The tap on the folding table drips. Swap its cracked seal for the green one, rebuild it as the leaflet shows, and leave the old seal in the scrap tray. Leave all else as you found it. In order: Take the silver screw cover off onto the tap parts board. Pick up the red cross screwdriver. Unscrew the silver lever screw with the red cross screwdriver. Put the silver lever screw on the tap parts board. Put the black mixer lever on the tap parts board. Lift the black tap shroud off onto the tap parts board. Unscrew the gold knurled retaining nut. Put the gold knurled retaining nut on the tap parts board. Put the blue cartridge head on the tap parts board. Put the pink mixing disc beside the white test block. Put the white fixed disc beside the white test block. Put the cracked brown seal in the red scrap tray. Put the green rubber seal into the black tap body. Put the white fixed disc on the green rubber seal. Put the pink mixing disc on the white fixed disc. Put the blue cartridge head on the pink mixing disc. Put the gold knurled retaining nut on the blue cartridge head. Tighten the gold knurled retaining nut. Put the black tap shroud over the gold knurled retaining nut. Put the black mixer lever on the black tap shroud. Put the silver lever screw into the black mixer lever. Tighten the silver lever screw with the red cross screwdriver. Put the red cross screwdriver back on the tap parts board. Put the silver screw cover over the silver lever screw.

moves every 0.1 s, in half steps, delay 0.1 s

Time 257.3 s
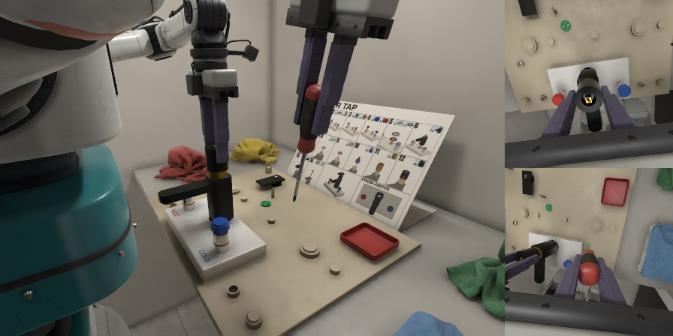C521 R521526346488598518552521417029e537474261 L478552382499600500554500416047e436489443

L500474500
L500468500
L499460499e499474496
L500454497e499470496
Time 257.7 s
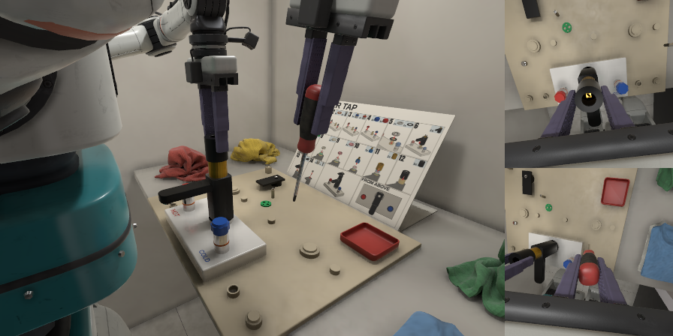C521 R521526346488598518552521417029e537474261 L479545382499600500554500416047e436486443

L501448499
L503446506
L504460527
L503482550
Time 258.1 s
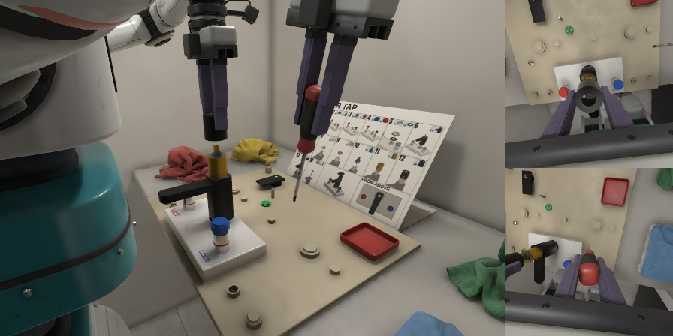C521 R521526346488598518552521417029e537474261 L479534383499600500554500416047e436480442

L503498561
L506506564
L506508567
L503508567
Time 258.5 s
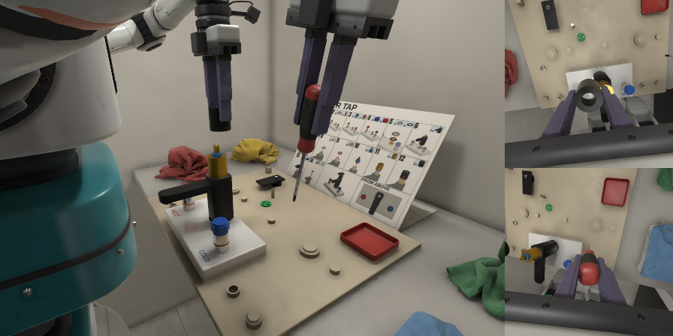C521 R521526346488598518552521417029e537474261 L480534396499600499554500416047e428482446

L501506565
L501506565
L501506565
L500508564
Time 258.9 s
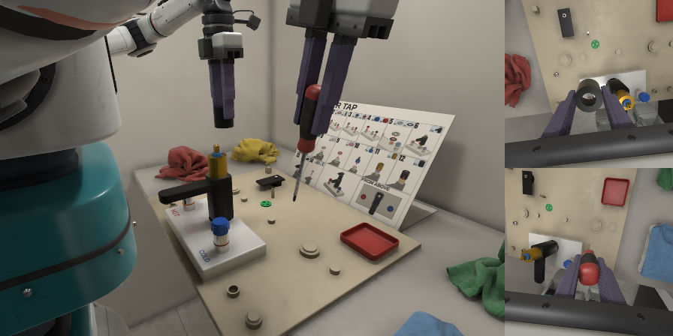C521 R521526346488598518552521417029e537474261 L480535411499600499554500416047e420486449

L501512565
L503518564e474508505
L504526557e477508505
L503532550
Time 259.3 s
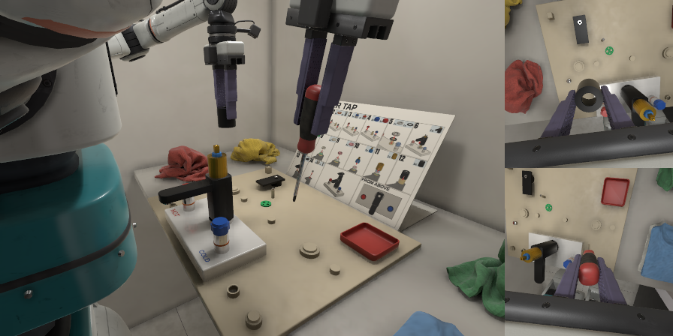C521 R521526346488598518552521417029e537474261 L481539425499600499554500416047e414488451

L503538550
L503544550
L503546544
L503548538
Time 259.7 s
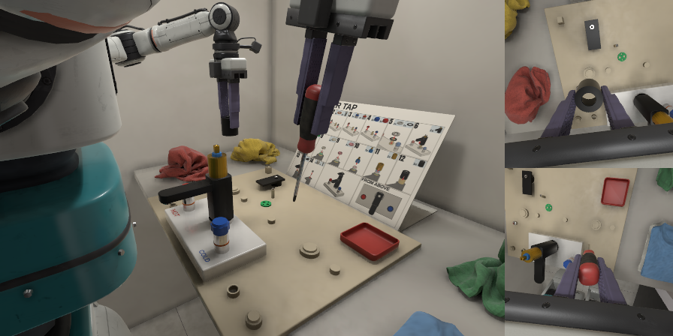C521 R521526346488598518552521417029e537474261 L481548436499600499554500416047e411492452

L502554534
L501558533
L504556533
L505554531
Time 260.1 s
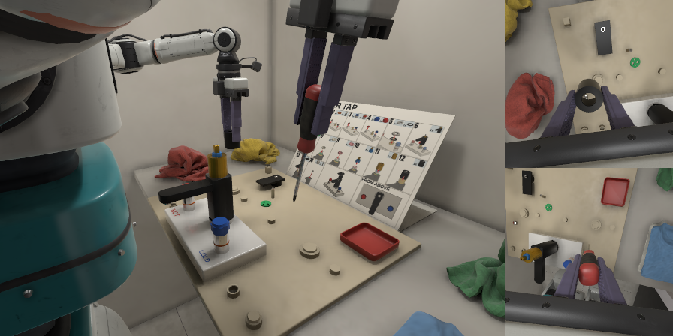C521 R521526346488598518552521417029e537474261 L482560443499600500554500416047e409497452

L505556528
L502560526e500514500
L501560521
L501556516
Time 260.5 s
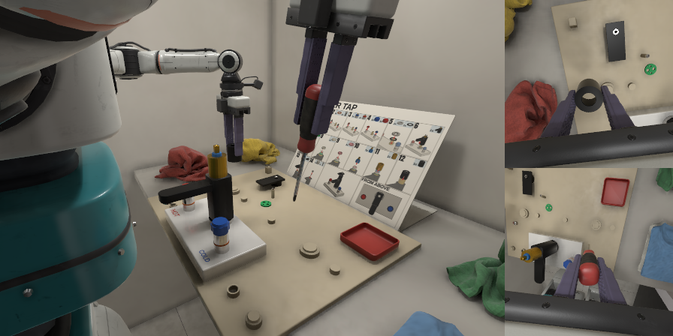C521 R521526346488598518552521417029e537474261 L482573450499600500554500416047e409501452

L500550508
L500544503
L500538503
L500534503
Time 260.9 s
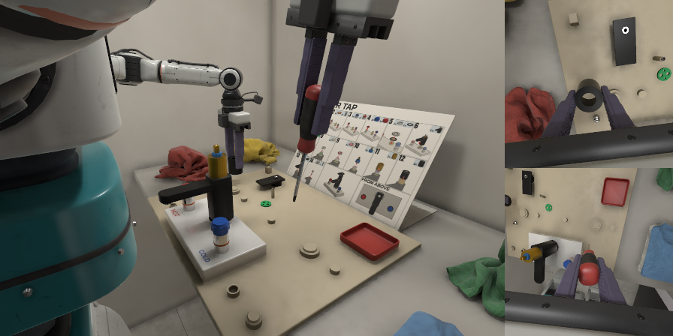C521 R521526346488598518552521417029e537474261 L483584451499600500554500416047e409505452

L501526501
L500520500
L500516500
L501512499
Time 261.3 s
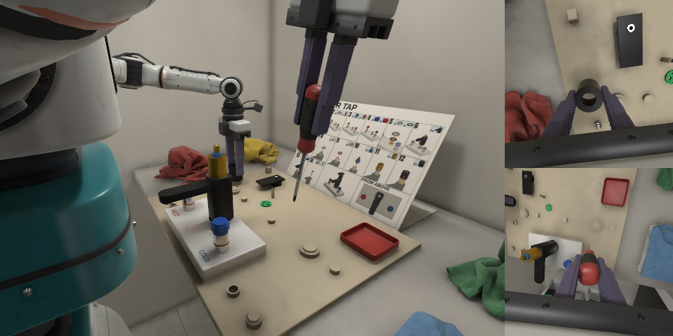C521 R521526346488598518552521417029e537474261 L483589452499600500554500416047e410508452

hold
L500502500
hold
hold
hold
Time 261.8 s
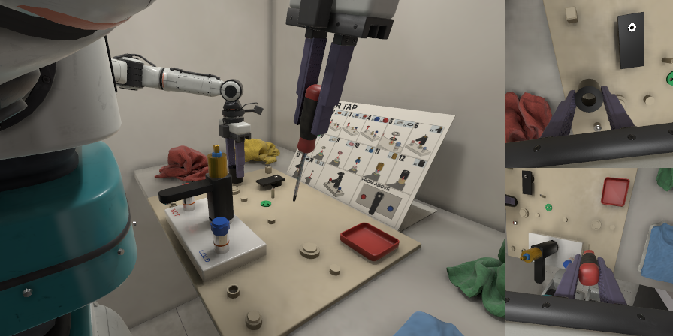C521 R521526346488598518552521417029e537474261 L483591451499600500554500416047e410508452

L500500500
L500502500
L500504500
L500506500
hold
L500504500
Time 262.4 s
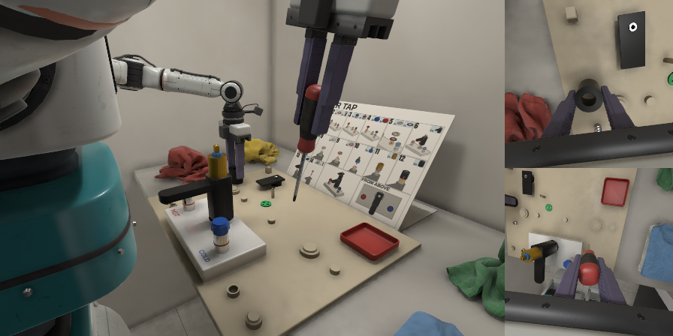C521 R521526346488598518552521417029e537474261 L483592452499600500554500416047e410509452

L500504500
L500504500
L500504500
L500504500
L500500500
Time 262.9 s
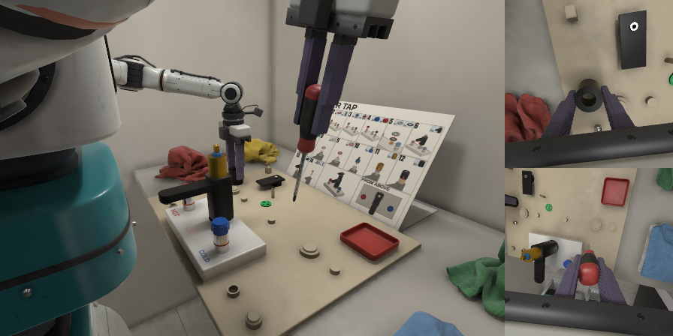C521 R521526346488598518552521417029e537474261 L483592452499600500554500416047e410509452

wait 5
L500500500500500500515
L500500500500500500513
hold
hold
hold
hold
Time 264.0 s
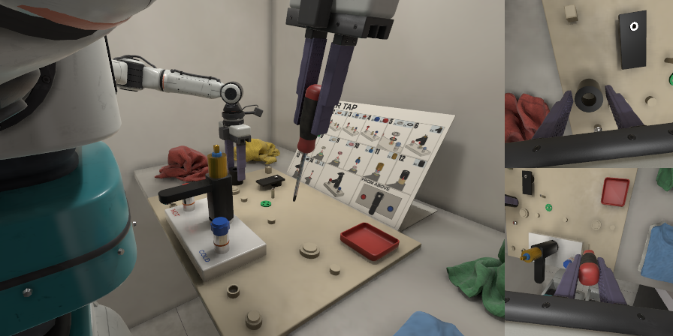C521 R521526346488598518552521417029e537474261 L483592452499600500554500416062e410509452

hold
hold
L500494500
L500488500
L500480500
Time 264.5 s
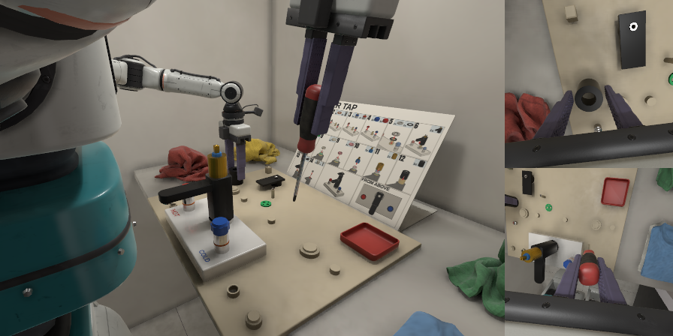C521 R521526346488598518552521417029e537474261 L483592452499600500554500416060e410509452

L499474499
L499464499
L500456500
L500446500
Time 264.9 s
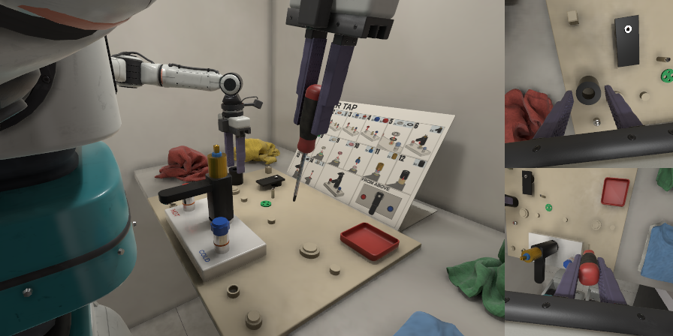C521 R521526346488598518552521417029e537474261 L483585451499600500554500416060e409507452

L500438497
L500434492
L500434483
L499438473
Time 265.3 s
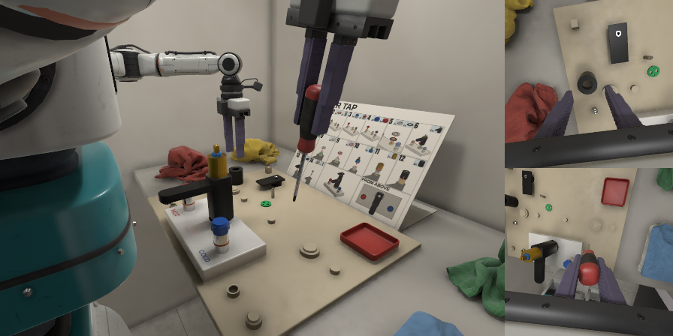C521 R521526346488598518552521417029e537474261 L483571450500600500554500416060e408503452

Re500500500 L498442466e504474499
L494444459
L493444455
L494446456
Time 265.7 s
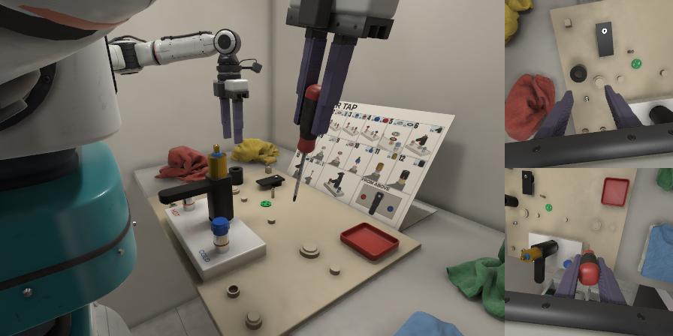C521 R521526346488598518552521417029e537474261 L482558442500600500554500416060e409498452

L495450455
L497454450
L498458446
L500460442
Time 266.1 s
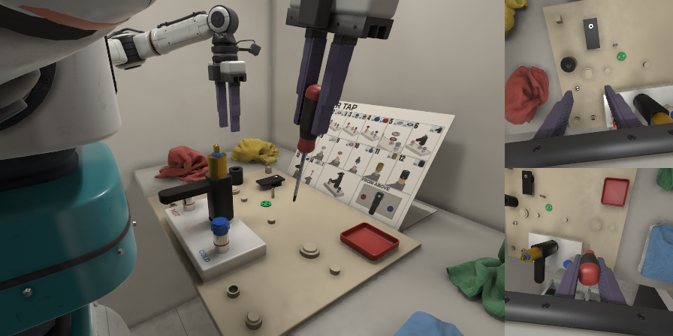C521 R521526346488598518552521417029e537474261 L481547431500600500554500416060e411494452

L499466438
L499474435e526478492
L499482432
L497488431
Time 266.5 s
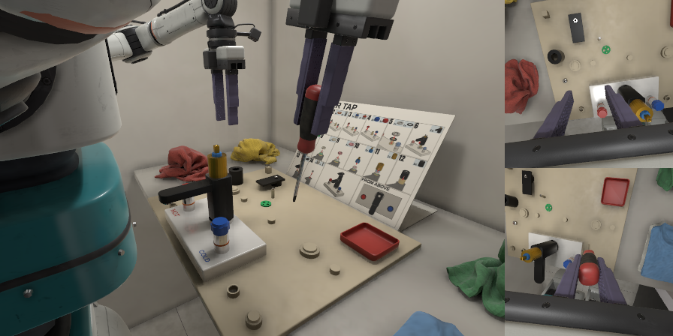C521 R521526346488598518552521417029e537474261 L481540417499600500554501416060e416490451

L497494431
L497498431
L499498429
L497496431
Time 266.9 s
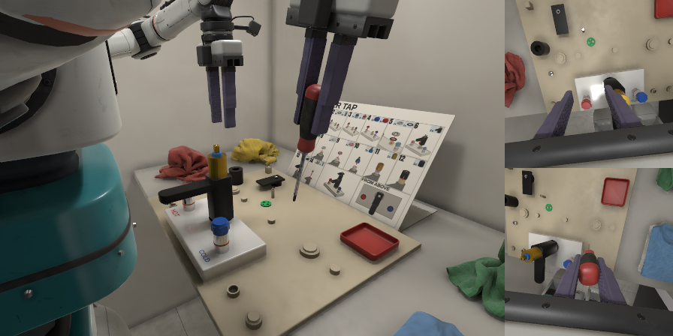C521 R521526346488598518552521417029e537474261 L480539402499600500554501416060e423487448

L494496431
L496502435
L498508441
L500520456
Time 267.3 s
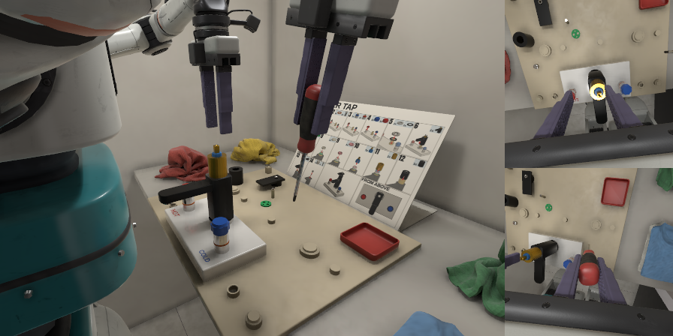C521 R521526346488598518552521417029e537474262 L480539387499600500554501416060e433485444

L498532474
L497534489
L499528496
L499522499
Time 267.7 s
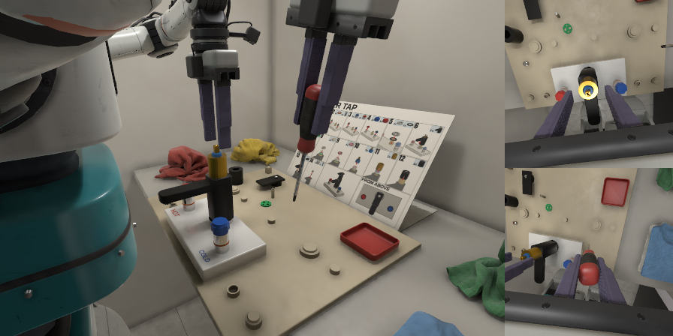C521 R521526346488598518552521417029e537474261 L479545382499600500554500416060e437487442

L499516499
hold
hold
hold
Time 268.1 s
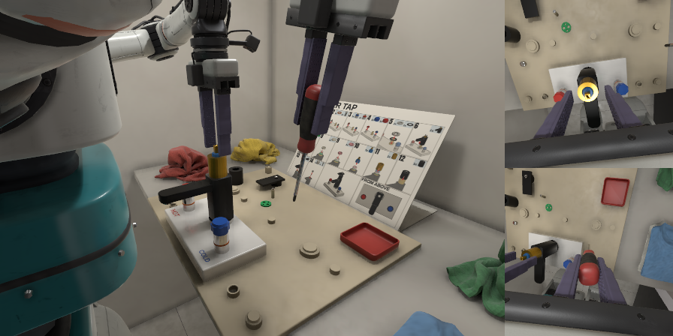C521 R521526346488598518552521417029e537474261 L479548382499600500554500416060e437489443

L499506501e496496501
L499512501
L499516501
L499520501
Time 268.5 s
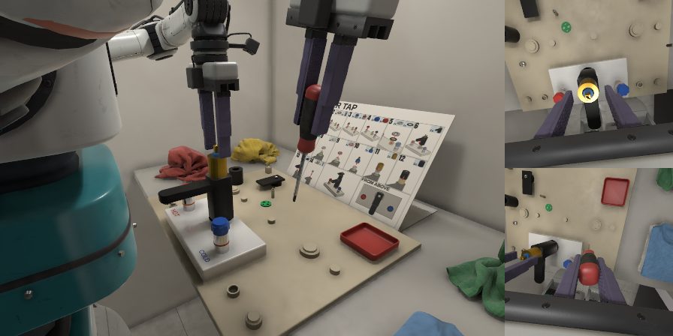C521 R521526346488598518552521417029e537474261 L479549382499600500554500416060e437488443

L499520501
L499520501
L497520500
L497520500
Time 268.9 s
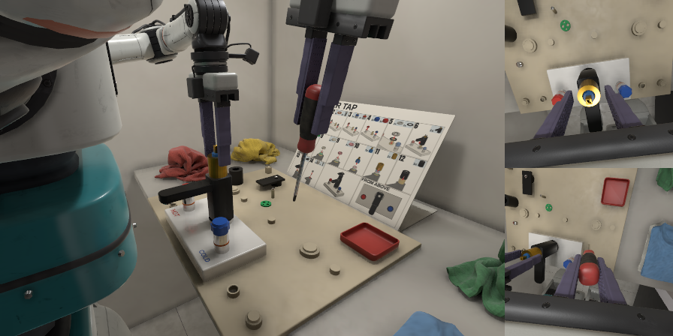C521 R521526346488598518552521417029e537474261 L478554382499600500554500416060e436491444

L499518501
L501514501
hold
hold
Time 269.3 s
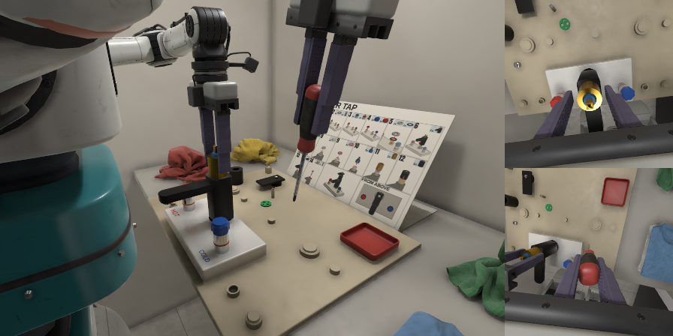C521 R521526346488598518552521417029e537474261 L478557382499600500554500416060e436493444

hold
L499500499500500500460
L500500500500500500460
L500500500500500500460
hold
L499500501500500500460
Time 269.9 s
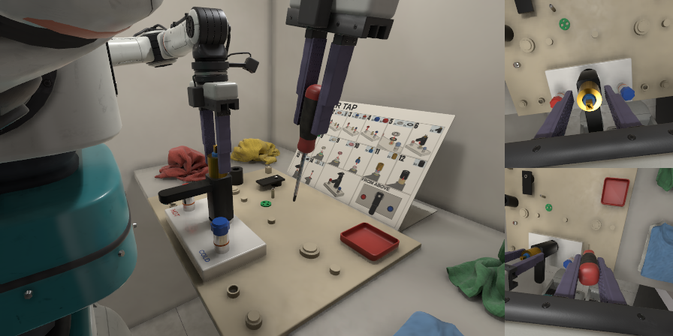C521 R521526346488598518552521417029e537474261 L478557382499600500554500416047e436493444

L499500501500500500460
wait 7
L499498501
hold
L500496500
L500494500
hold
L500492500
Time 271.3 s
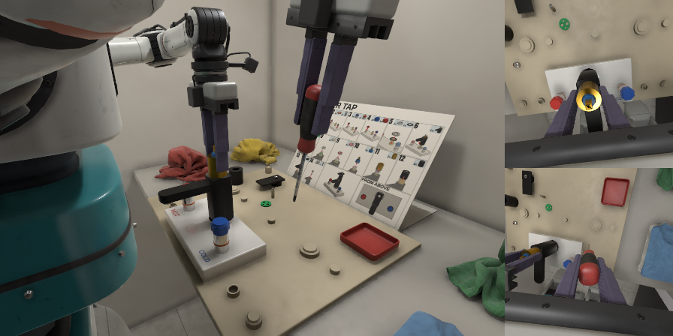C521 R521526346488598518552521417029e537474261 L478557382499600499554500416041e436493444

L500490500
L500488500
L500490500
L500490500
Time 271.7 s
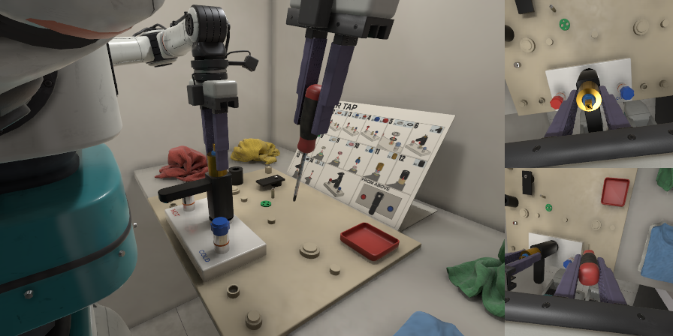C521 R521526346488598518552521417029e537474261 L478557382500600500554500416041e436493444

hold
L499492499
hold
hold
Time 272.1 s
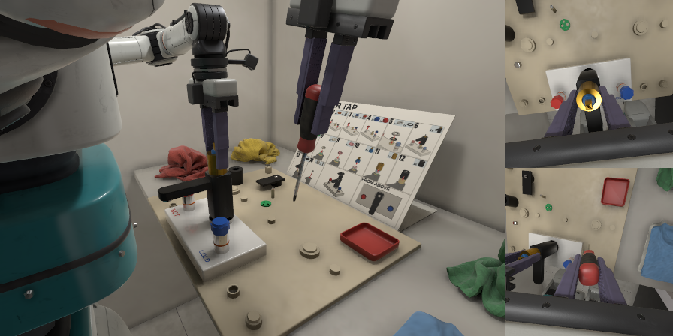C521 R521526346488598518552521417029e537474261 L478556382500600500554500416041e436492444

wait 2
L500496500
L500498500
L500500500
L500500500
L500500500
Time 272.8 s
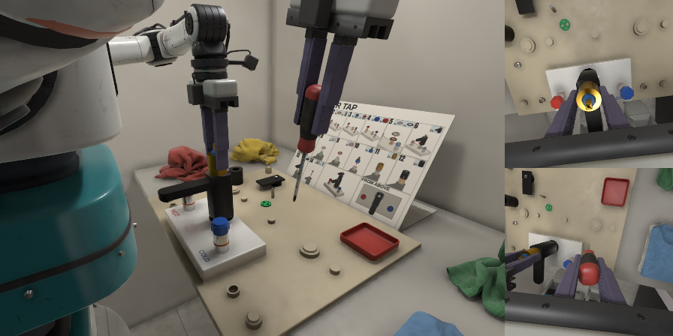C521 R521526346488598518552521417029e537474261 L478557382499600500554500416041e436493444

L499500499
hold
L500494500
L500496500
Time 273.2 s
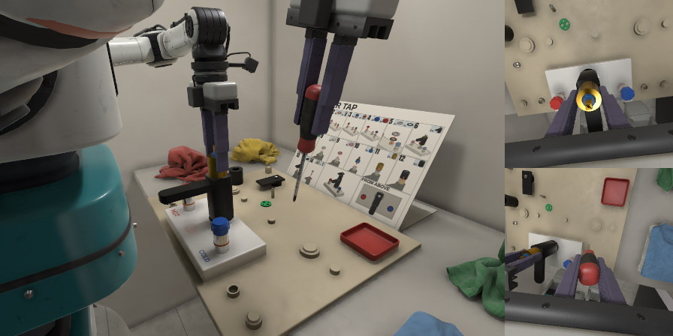C521 R521526346488598518552521417029e537474261 L478557382500600500554500416041e436493444

L500498500
L500500500
hold
L500502500
L500504500
L499506501
L500508503
L500510503
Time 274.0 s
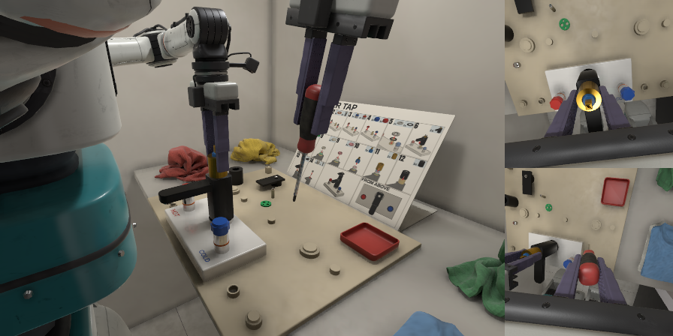C521 R521526346488598518552521417029e537474261 L479557382499600500554500416041e436493444

L501512501
L500514500
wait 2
L499512501
L499510501
L499506501
L499502501
L499500501
L497496500
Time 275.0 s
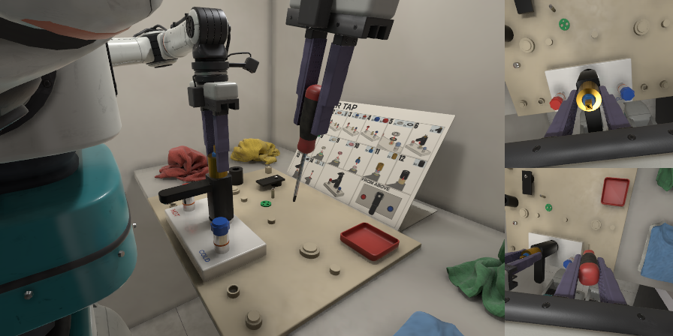C521 R521526346488598518552521417029e537474261 L479557382499600500554500416041e436493444

hold
hold
L500496500
hold
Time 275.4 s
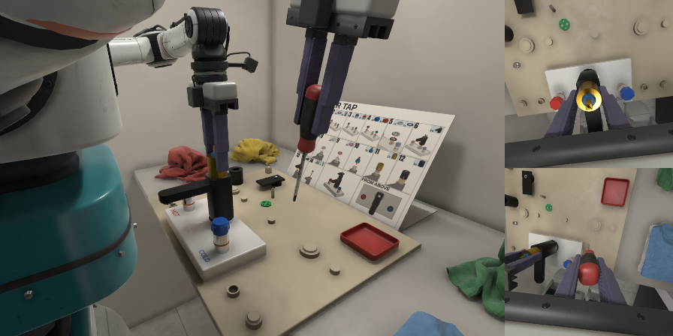C521 R521526346488598518552521417029e537474261 L478557382500600500554500416041e436493444

hold
L500496500499492501500
L500498500499484501500
L500498500500482500500
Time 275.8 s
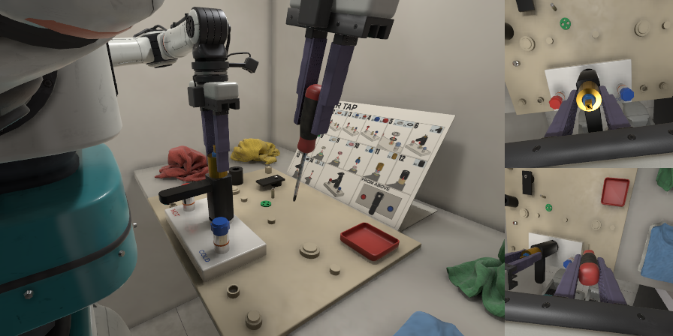C521 R521526346488598518552521417029e537474261 L479557382499600499557500418041e436493444

L500498500500480500500
L501498501500478500500
L501498501500480500500
L501498501500480500500
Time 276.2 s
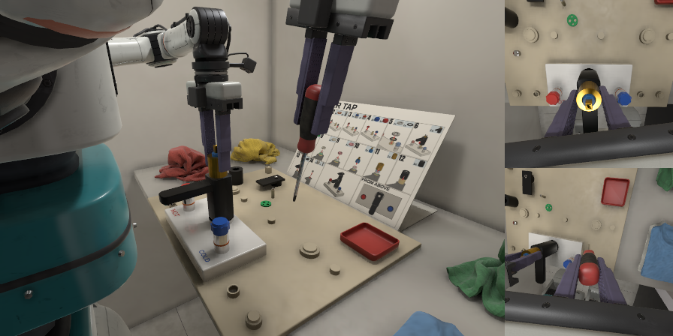C521 R521526346488598518552521417029e537474261 L479557382499600499568500426041e436493444

L500498500500478500500
L500498500500472500500
L500498500500466500500
L500496500500464500500
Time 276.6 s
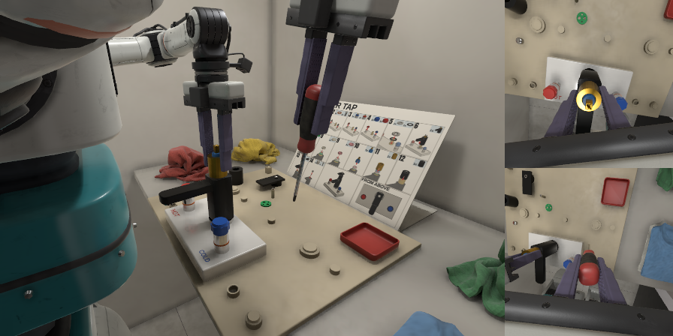C521 R521526346488598518552521417029e537474261 L479557382499600499580500440041e436493444

L500496500500462500500e499492501
L500496500500462500500e500492500
L500496500500466500500e499492499
L500496500500480500500e499494499
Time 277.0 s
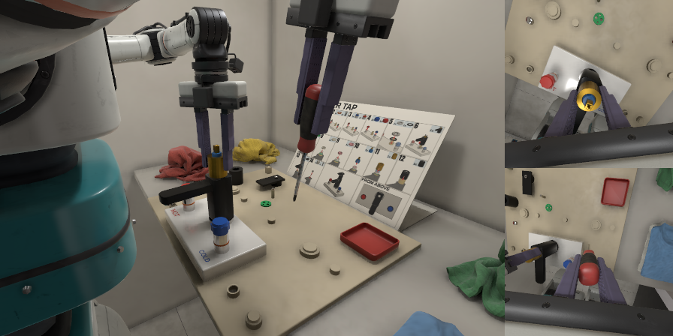C521 R521526346488598518552521417029e537473261 L479557382500600499594500465041e436492444

Le500498500
hold
hold
hold
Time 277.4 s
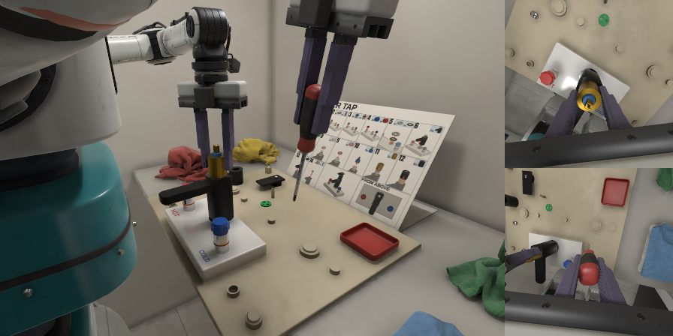C521 R521526346488598518552521417029e537474261 L479557381500600499595500470041e436492444

hold
L500496500500500500506
hold
hold
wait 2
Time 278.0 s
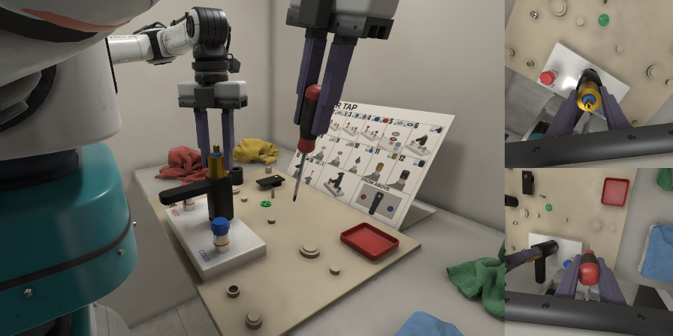C521 R521526346488598518552521417029e537474261 L479557381500600499595500470041e436492444

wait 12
L500500500500500500521
hold
hold
hold
hold
hold
hold
hold
hold
hold
hold
hold
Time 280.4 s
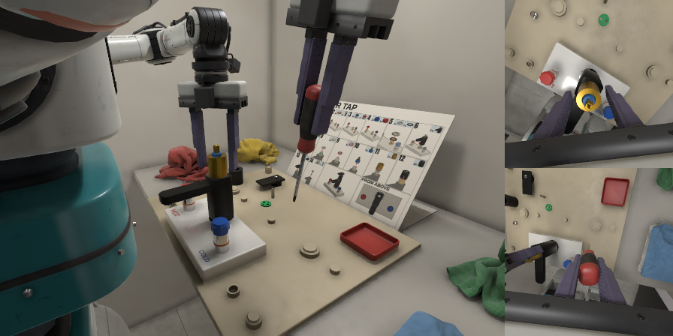C521 R521526346488598518552521417029e537474261 L479557381500600499595500470062e436492444

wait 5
L500500500500514500500
L500500500500538500500
L500500500500556500500
L500500500500560500500
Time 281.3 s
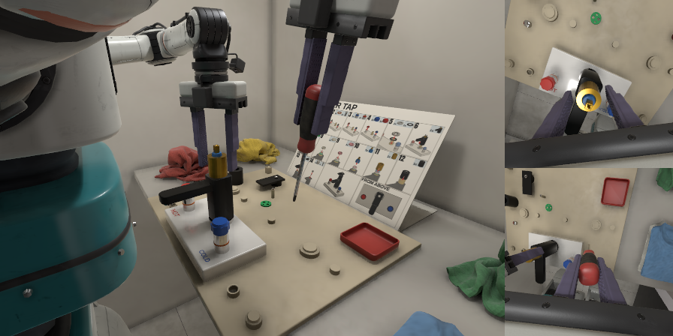C521 R521526346488598518552521417029e537474261 L479557382499600499588500452062e436492444

L500500500500560500500
L500500500500560500500
L499500499500560500500
L499500499500560500500
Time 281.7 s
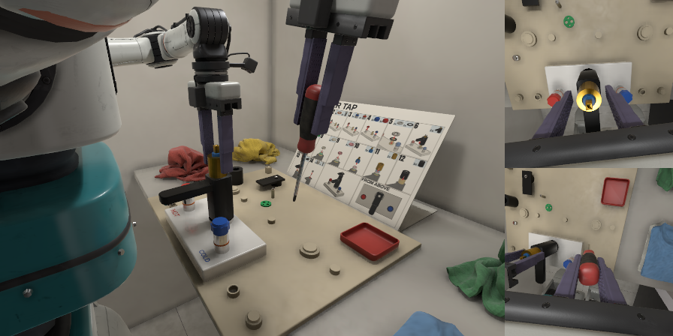C521 R521526346488598518552521417029e537474261 L479557382499600499557500418062e436494444

L500500500500560500500
L499500501500560500500
L499500501500560500500
L500500500500560500500
